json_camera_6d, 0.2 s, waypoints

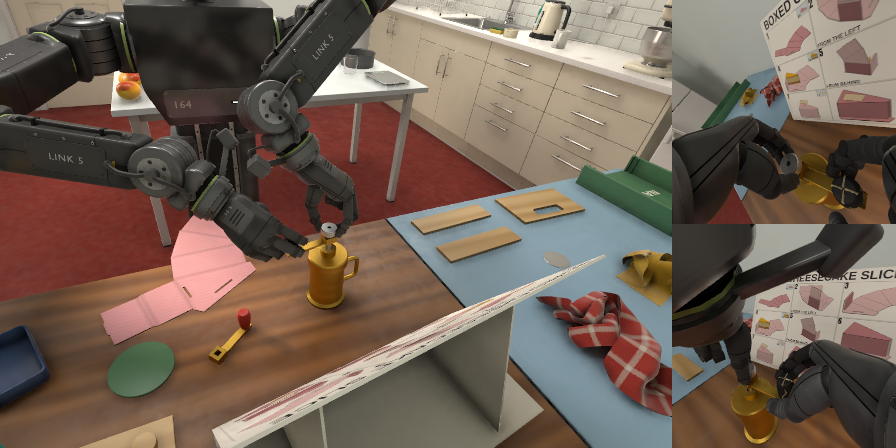R -66 21 569, 50 33 80, 62 50 -60, 23, tips 13 22 105, 20 57 105, 5 58 105, -8 34 56, -18 33 51. L -10 5 593, -7 80 60, -99 -11 4, 17, tips 11 -24 104, 20 -54 105, 5 -52 104, -8 -35 47, -18 -35 43. Base. Camera 1316, 7 -80 -59
{"right": {"position": [-0.066, 0.021, 0.569], "rotation": [0.596, -0.802, -0.042, 0.625, 0.497, -0.602], "gripper": 0.023, "thumb": [0.013, 0.022, 0.105], "index": [0.020, 0.057, 0.105], "middle": [0.005, 0.058, 0.105], "ring": [-0.008, 0.034, 0.056], "little": [-0.018, 0.033, 0.051]}, "left": {"position": [-0.010, 0.005, 0.593], "rotation": [-0.101, 0.588, -0.802, -0.993, -0.113, 0.042], "gripper": 0.017, "thumb": [0.011, -0.024, 0.104], "index": [0.020, -0.054, 0.105], "middle": [0.005, -0.052, 0.104], "ring": [-0.008, -0.035, 0.047], "little": [-0.018, -0.035, 0.043]}, "base": [0.000, 0.000, 0.000]}

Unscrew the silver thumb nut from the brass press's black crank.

{"right": {"position": [-0.066, 0.021, 0.569], "rotation": [0.597, -0.801, -0.041, 0.625, 0.496, -0.603], "gripper": 0.022, "thumb": [0.012, 0.021, 0.105], "index": [0.020, 0.057, 0.106], "middle": [0.006, 0.056, 0.105], "ring": [-0.009, 0.034, 0.056], "little": [-0.018, 0.034, 0.050]}, "left": {"position": [-0.009, 0.005, 0.592], "rotation": [-0.094, 0.591, -0.801, -0.994, -0.104, 0.039], "gripper": 0.002, "thumb": [0.017, -0.038, 0.100], "index": [0.019, -0.046, 0.103], "middle": [0.005, -0.048, 0.103], "ring": [-0.009, -0.036, 0.047], "little": [-0.018, -0.035, 0.044]}, "base": [0.000, 0.000, 0.000]}
